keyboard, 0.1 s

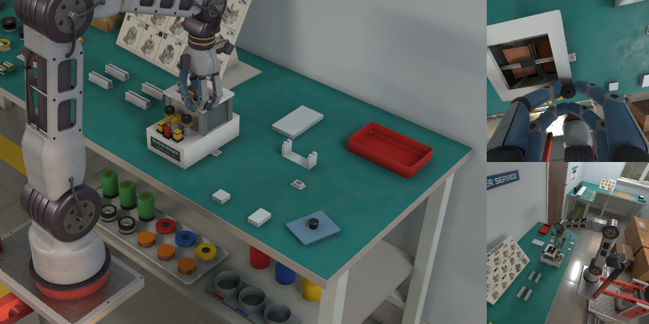R -83 947 1502, -5 100 -5, 65 0 -76, 16, tips 18 -15 146, 18 16 145, -18 5 142, -18 -5 142. Base. Camera 1100, 1 59 80, 100 -2 0

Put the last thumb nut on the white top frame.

> w1 e4 x15
